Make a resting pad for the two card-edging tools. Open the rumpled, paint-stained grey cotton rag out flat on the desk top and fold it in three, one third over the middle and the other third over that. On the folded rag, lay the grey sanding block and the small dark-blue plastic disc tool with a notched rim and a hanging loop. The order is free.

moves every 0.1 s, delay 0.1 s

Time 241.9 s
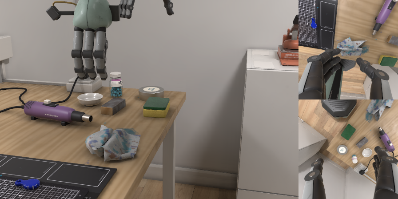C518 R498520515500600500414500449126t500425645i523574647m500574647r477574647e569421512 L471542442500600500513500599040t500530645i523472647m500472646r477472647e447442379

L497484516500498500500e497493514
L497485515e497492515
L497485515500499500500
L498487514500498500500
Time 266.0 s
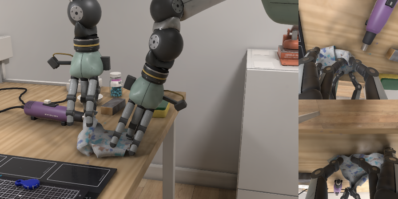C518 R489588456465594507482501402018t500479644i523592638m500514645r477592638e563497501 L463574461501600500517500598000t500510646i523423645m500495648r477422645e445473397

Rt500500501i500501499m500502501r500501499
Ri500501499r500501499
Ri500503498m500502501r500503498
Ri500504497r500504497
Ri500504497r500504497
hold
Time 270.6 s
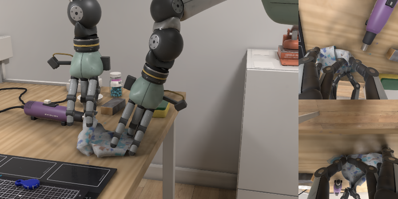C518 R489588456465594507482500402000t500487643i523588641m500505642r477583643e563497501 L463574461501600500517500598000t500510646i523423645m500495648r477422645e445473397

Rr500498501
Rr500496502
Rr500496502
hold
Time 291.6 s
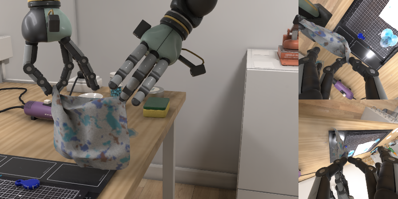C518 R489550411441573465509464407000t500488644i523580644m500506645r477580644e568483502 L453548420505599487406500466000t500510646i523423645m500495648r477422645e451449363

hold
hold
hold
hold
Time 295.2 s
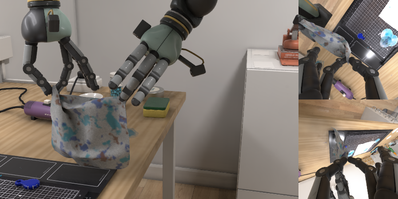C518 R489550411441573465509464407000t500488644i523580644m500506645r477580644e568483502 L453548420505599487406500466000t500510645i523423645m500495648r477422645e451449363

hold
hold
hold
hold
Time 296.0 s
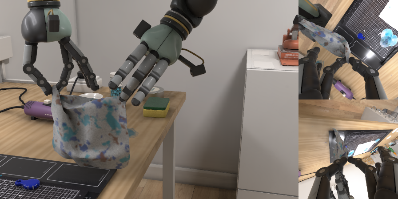C518 R489550411441573465509464407000t500488644i523580644m500506645r477580644e568483502 L453548420505599487406500466000t500510645i523423645m500495648r477422645e451449363

hold
hold
hold
hold
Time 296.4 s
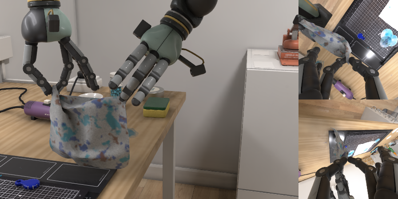C518 R489550411441573465509464407000t500488644i523580644m500506645r477580644e568483502 L453548420505599487406500466000t500510645i523423645m500495648r477422645e451449363

hold
hold
hold
hold
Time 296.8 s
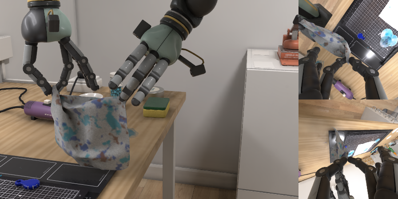C518 R489550411441573465509464407000t500488644i523580644m500506645r477580644e568483502 L453548420505599487406500466000t500510645i523423645m500495648r477422645e451449363

hold
hold
hold
hold
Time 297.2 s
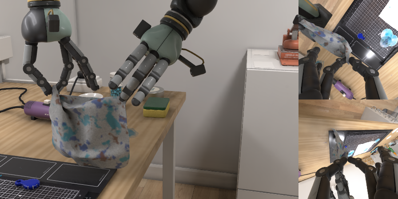C518 R489550411441573465509464407000t500488644i523580644m500506645r477580644e568483502 L453548420505599487406500466000t500510646i523423645m500495648r477422645e451449363

hold
hold
hold
hold
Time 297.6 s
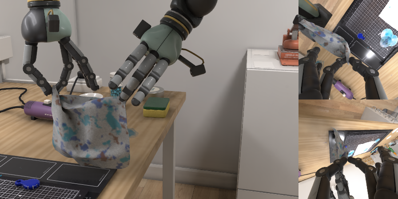C518 R489550411441573465509464407000t500488644i523580644m500506645r477580644e568483502 L453548420505599487406500466000t500510646i523423645m500495648r477422645e451449363

hold
hold
hold
hold
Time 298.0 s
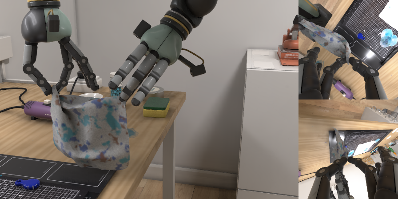C518 R489550411441573465509464407000t500488644i523580644m500506645r477580644e568483502 L453548420505599487406500466000t500510646i523423645m500495648r477422645e451449363

hold
hold
hold
hold
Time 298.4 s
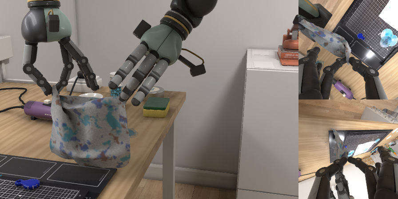C518 R489550411441573465509464407000t500488644i523580644m500506645r477580644e568483502 L453548420505599487406500466000t500510645i523423645m500495648r477422645e451449363

hold
hold
hold
hold
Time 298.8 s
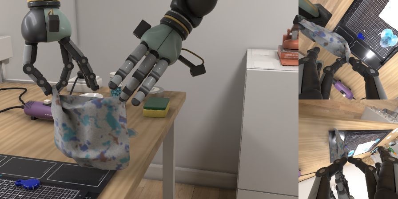C518 R489550411441573465509464407000t500488644i523580644m500506645r477580644e568483502 L453548420505599487406500466000t500510645i523423645m500495648r477422645e451449363

hold
hold
hold
hold
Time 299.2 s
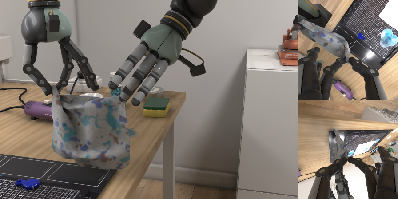C518 R489550411441573465509464407000t500488644i523580644m500506645r477580644e568483502 L453548420505599487406500466000t500510645i523423645m500495648r477422645e451449363

hold
hold
hold
hold
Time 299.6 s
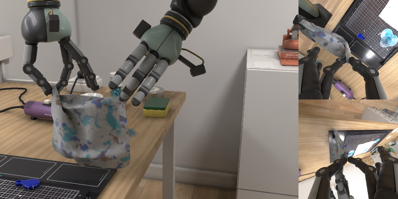C518 R489550411441573465509464407000t500488644i523580644m500506645r477580644e568483502 L453548420505599487406500466000t500510645i523423645m500495648r477422645e451449363

hold
hold
hold
hold
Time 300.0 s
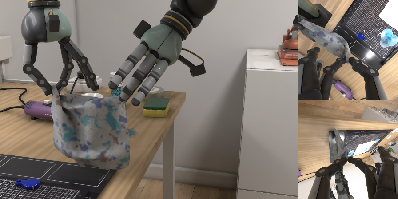C518 R489550411441573465509464407000t500488644i523580644m500506645r477580644e568483502 L453548420505599487406500466000t500509645i523423645m500494648r477422645e451449363

hold
hold
hold
R501503500 L502502500
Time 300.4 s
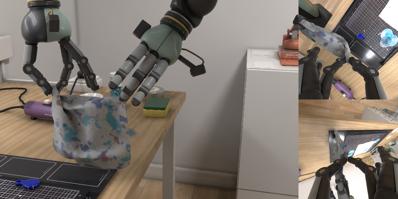C518 R489550411441573465509464407000t500488644i523580644m500506645r477580644e568483502 L453548420505599487406500466000t500509645i523423645m500495648r477422645e451449363

R501506501 L501505501
R502507501 L501507501500499500500
R502507502501500500500e504509498 L502508501
R502508502e505513497 L501508501
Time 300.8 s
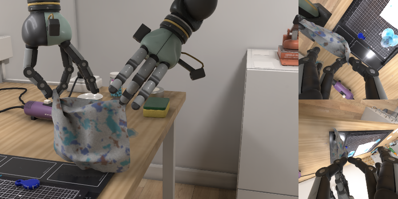C518 R489552411441573466509464407000t500488644i523580644m500506645r477580644e570486502 L453551421505599487406500465000t500509645i523423645m500495648r477422645e451449365

R502508502501500499500e505512497 L501507502
R502507502e502507497 L501507503e499504504
R502506502501500499500e501503498 L500507503501500501500
R503506504502501499500 L501508502
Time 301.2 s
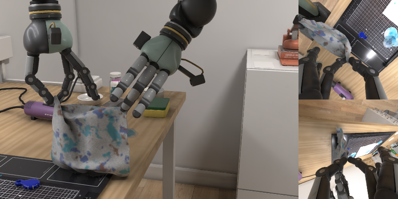C518 R489556412442574466509465407000t500488644i523580644m500506645r477580644e571489501 L453555422505599487406500465000t500509645i523423645m500495648r477422645e450450367

R503506505502502499500 L501506505
R503506505502502499500 L502506506501500500500
R503506506502501499500 L502505508
R503506507502501499500 L503505509501499501500
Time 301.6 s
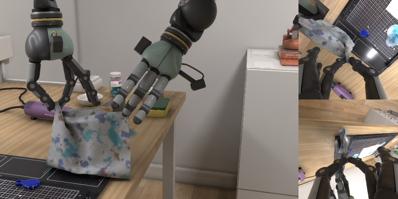C518 R490559415443576470506468406000t500488644i523580644m500506645r477580644e571490501 L452558424505599488406500465000t500509645i523423645m500495648r477422645e449450370

R503506508503502499500 L504505510502499501500
R503505508503502499500 L504505510
R503505507503502499500 L504505512
R503506509502502499500 L504505513501500501500e498505513
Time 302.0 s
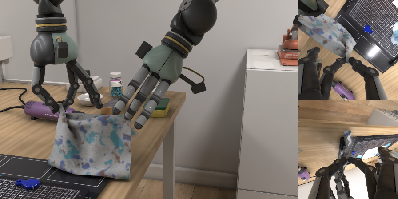C518 R491562418443578474503471404000t500488644i523580644m500506645r477580644e572490501 L453561429504599490407500464000t500509645i523423645m500495648r477422645e447450375

R503506509502502498500 L504505513502499501500
R504506509503502498500 L504506512
R504506508503502499500 L504506512
R504507509503501499500 L505506511501500501500
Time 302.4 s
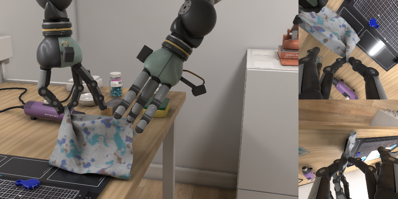C518 R492565422445581479500475403000t500488644i523580644m500506645r477580644e572491502 L455564435503600491407500463000t500509645i523423645m500495648r477422645e446452381

R504507509503501498500 L504506512502499501500
R504507509503502498500 L504507511
R503507508502502499500 L504507511
R503507509502502499500 L504507511501500500500
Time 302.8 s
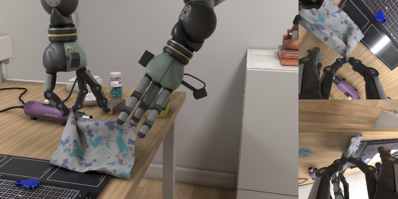C518 R493568426446583484497479402000t500488644i523580644m500506645r477580644e573491502 L456567440503600493407500463000t500509645i523423645m500495648r477422645e446453386

R504507510503502498500 L504507512502499501500
R504507509503502498500 L505507512
R504507508502501499500 L505507510
R503508509502501499500e499498500 L504507511501499500500
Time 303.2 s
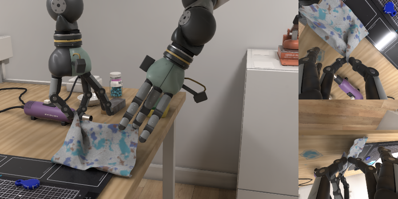C518 R494572431448584488494482402000t500488644i523580644m500506645r477580644e573492502 L457571445502600494408500462000t500509645i523423645m500495648r477422645e445455392

R503507509503502498500 L504507511502499501500
R503506508503502498500 L504507510
R504507508502502499500 L504507510
R504507509502501499500 L504506510501499500500
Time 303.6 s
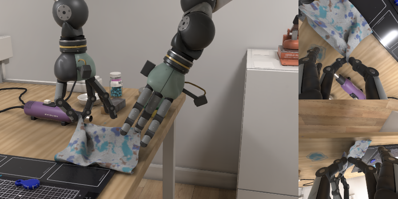C518 R495575434450586492491486401000t500488644i523580644m500506645r477580644e573492502 L458574450501600496408500461000t500509645i523423645m500495648r477422645e445457397

R503506509502501498500 L504506511502499500500
R503505509502501498500 L504506510
R503505507502501498500 L504505509501499501500
R503506508502502498500 L504505509
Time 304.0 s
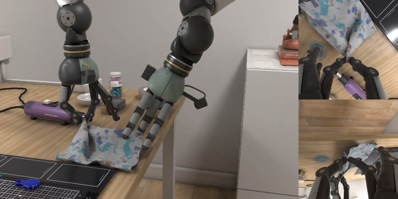C518 R496578439452588496489489401000t500488644i523580644m500506645r477580644e573492502 L460577454501600497408500460000t500509645i523423645m500495648r477422645e446458401

R503505507502502498500 L504506509
R503505507502501498500 L504506508501499500500
R502504506501501498500 L504505508
R502504506501501498500 L503504508
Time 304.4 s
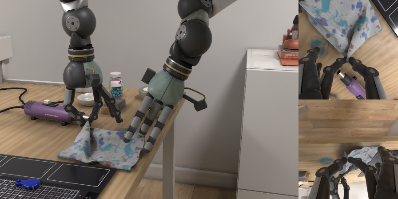C518 R496581442455589499487492401000t500488644i523580644m500506645r477580644e573493501 L461580458501600498409500458000t500509645i523423645m500495648r477422645e446460405

R503504506501501498500 L504504508501500501500
R503503506501500498500 L503504506
R503503506502501499500 L503504506501499500500
R502503505502501499500 L503503507
